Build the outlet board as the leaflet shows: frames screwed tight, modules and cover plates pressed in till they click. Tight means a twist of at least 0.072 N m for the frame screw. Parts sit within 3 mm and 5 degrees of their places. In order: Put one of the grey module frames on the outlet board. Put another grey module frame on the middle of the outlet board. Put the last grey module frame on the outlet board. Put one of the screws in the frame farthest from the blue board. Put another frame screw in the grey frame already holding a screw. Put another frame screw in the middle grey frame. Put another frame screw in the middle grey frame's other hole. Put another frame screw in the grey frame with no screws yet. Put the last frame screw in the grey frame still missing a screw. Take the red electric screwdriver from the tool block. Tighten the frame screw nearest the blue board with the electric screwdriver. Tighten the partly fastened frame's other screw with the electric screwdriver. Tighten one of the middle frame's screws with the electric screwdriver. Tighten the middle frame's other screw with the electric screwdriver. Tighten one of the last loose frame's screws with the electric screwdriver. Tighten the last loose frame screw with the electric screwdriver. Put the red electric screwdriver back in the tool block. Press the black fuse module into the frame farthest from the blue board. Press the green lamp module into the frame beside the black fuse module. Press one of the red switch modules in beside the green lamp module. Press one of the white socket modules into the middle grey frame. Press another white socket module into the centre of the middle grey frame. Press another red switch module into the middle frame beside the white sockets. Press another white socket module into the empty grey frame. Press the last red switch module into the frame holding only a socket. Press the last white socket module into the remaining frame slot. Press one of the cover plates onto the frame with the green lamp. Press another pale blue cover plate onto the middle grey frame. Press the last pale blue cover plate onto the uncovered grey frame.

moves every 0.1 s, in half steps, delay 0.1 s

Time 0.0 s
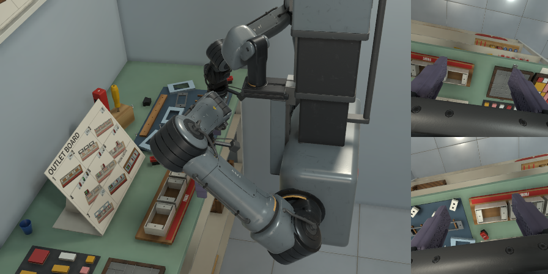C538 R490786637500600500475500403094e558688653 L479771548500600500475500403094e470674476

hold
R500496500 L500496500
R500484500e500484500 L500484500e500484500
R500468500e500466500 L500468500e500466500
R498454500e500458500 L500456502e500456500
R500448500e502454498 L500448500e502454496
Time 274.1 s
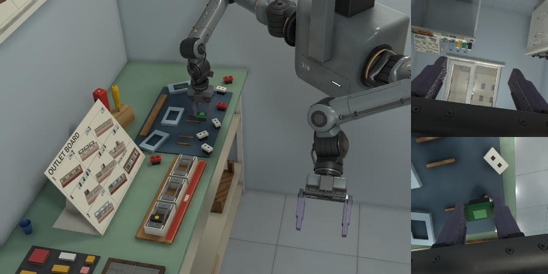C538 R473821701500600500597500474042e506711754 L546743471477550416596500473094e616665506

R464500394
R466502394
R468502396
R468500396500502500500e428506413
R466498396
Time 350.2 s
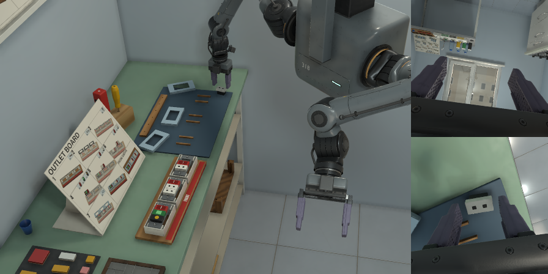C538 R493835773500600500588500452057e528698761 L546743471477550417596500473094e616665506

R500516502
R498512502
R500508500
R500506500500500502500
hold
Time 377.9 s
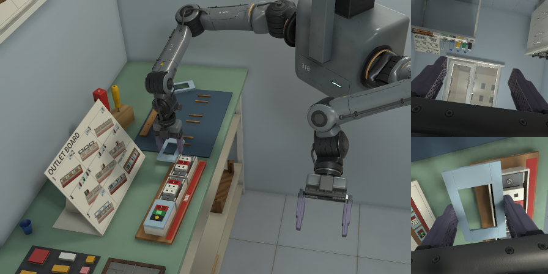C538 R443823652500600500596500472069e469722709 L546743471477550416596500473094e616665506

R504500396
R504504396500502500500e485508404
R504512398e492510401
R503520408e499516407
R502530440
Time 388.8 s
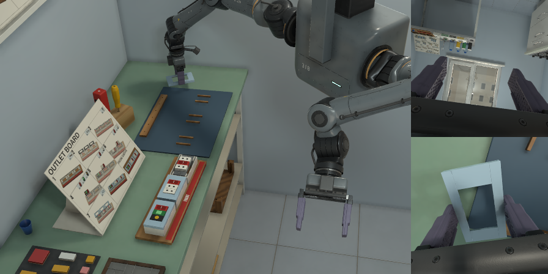C538 R447830786499600501521501402069e497716748 L546743471477550416596500473094e616665506

R506464418498482498500
R508480398498478498500
R507494392500476500500
R505500392500478500500
R505500392498478498500
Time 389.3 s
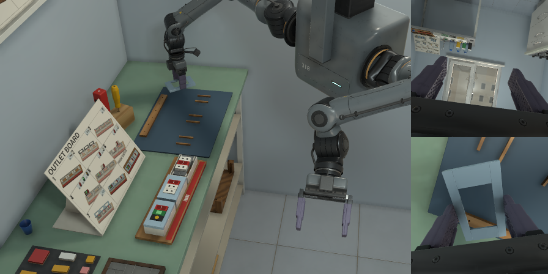C538 R448824762499600501539501408069e507708754 L546743471477550417596500473094e616665506

R502500396498478500500
R502500396498478500500
R504502394500478498500
R503502390500476500500
R505502390498476500500
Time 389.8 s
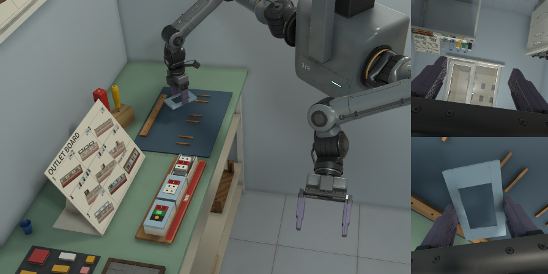C538 R449824732500600501558501419069e505709753 L546743471477550416596500473094e616665506

R507504392498478500500
R505502390500478500500
R505502388500478498500
R507502390500478498500
R507500392500478500500
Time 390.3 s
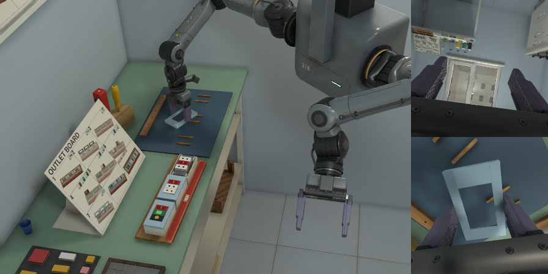C538 R451824704500600500573500432069e495713746 L546743471477550416596500473094e616665506

R505498392498478500500
R503498392498478500500
R501498392500478500500
R501498390500476500500e445518426
R503498390500476500500
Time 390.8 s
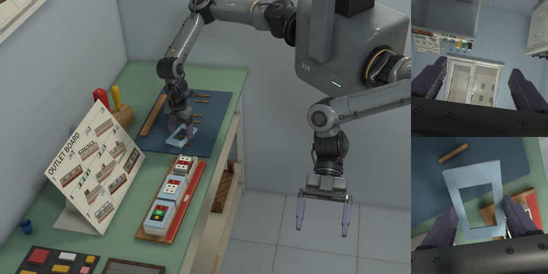C538 R452824674500600500586500449069e481720732 L546743471477550416596500473094e616665506

R504500394500478500500
R508510398500478500500
R505518406500478500500
R502526438
R501532472500496500500
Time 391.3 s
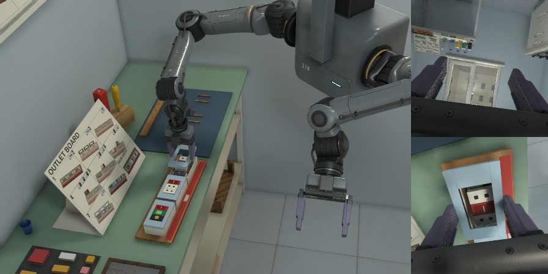C538 R454827643500600500596500471069e470726709 L546743471477550416596500473094e616665506

R501522492
hold
hold
hold
R502500502
R500500502498500500500
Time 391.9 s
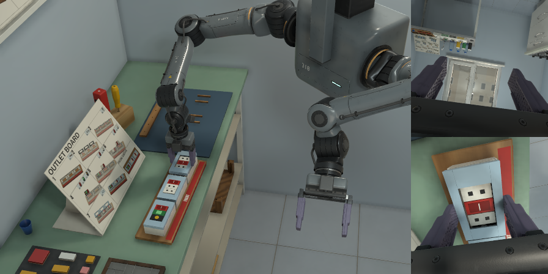C538 R454830641500600500596500471069e469729705 L546743471477550417596500473094e616665506

R500502502
R500504500
R500504500
R500504500
R500504500
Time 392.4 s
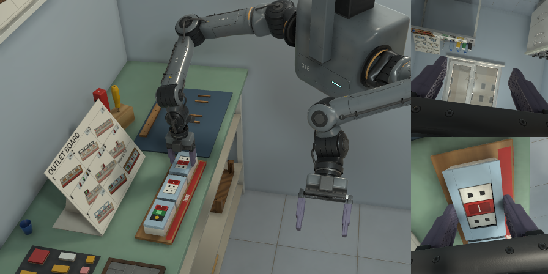C538 R454831641500600500596499471069e469729706 L546743471477550417596500473094e616665506

R500504498
R500504498
R500504500
hold
hold
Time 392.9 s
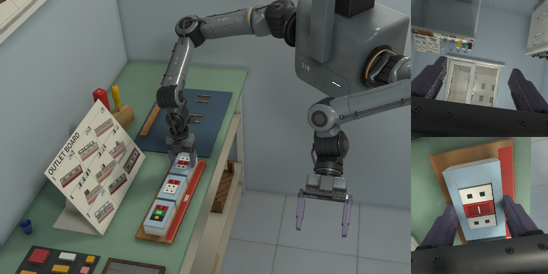C538 R454832641500600500596500471069e469730705 L546743471477550417596500473094e616665506

R500502500
R500504500502500500500
R500506500
R500508500
R500510500
R502512500
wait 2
R500508500
R500502500500500500514
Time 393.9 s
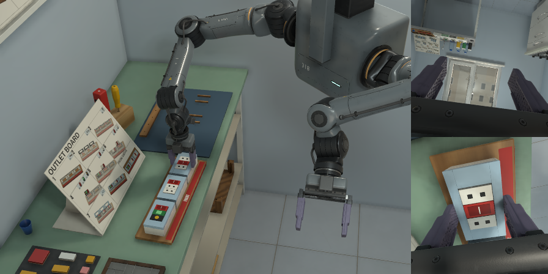C538 R454832641500600500596500471069e469730705 L546743471477550417596500473094e616665506

R500502500500500500510
hold
hold
hold
hold
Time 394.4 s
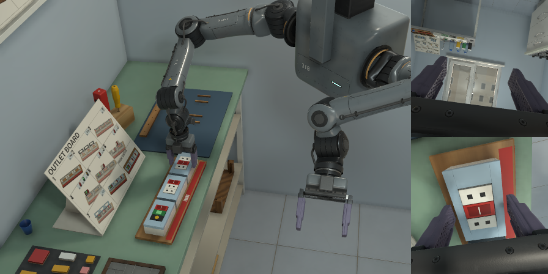C538 R454833641500600500596500471079e469730705 L546743471477550417596500473094e616665506

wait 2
R500480500
R502458498500500500515
R513438493
R531430491e497466512
R552438485e492456499
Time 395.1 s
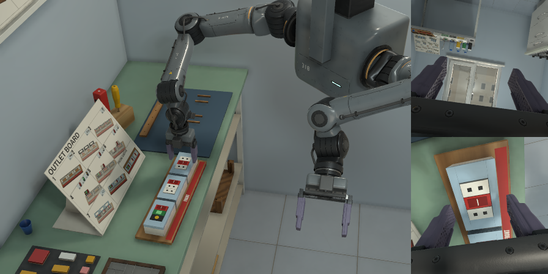C538 R455824641500600500596500471079e469727707 L546743471477550417596500473094e616665506

R568454483e489456487
R574466481e490466483
R572474483e490472477
R556482487e490470475
R537490492e494478483
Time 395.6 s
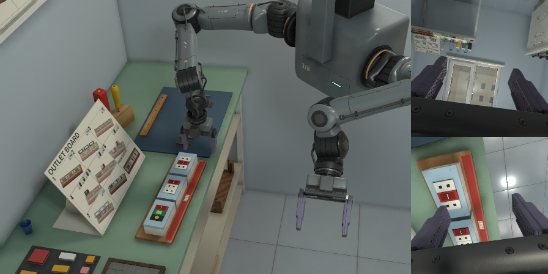C538 R473811636500600500596500471094e466716704 L546743471477550417596500473094e616665506

R519494496e497488490
R506498497
hold
hold
hold
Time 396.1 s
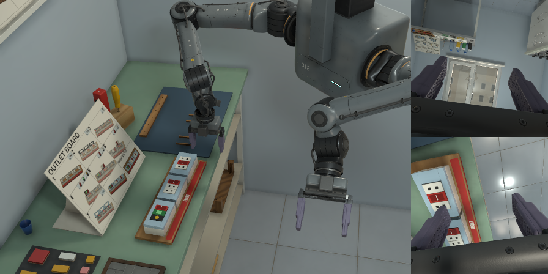C538 R478810635500600500596500471094e465713701 L546743471477550417596500473094e616665506

hold
hold
hold
hold
hold
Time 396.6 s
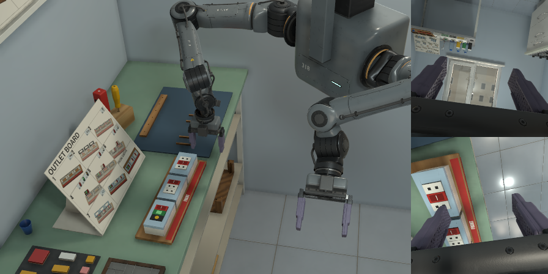C538 R478810635500600500596500471094e465713701 L546743471477550417596500473094e616665506

hold
hold
hold
hold
hold
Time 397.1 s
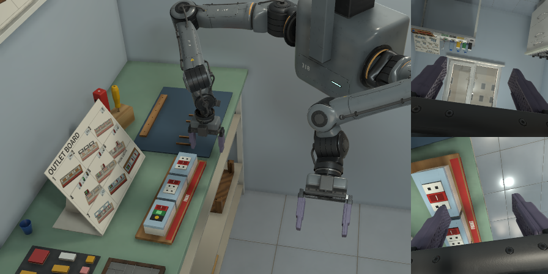C538 R478810635500600500596500471094e465713701 L546743471477550417596500473094e616665506

done
